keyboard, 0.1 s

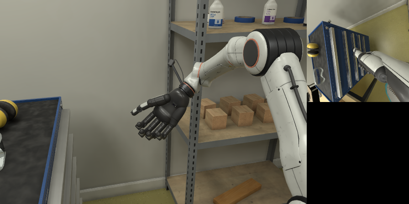R -42 437 831, -66 11 -74, -31 86 41, 0, tips 92 135 113, 33 114 149, 6 120 158, -19 111 150, -45 97 129. Camera 606, 0 40 92, 100 0 0

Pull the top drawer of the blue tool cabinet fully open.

> a13 f4 s1 k3 e2
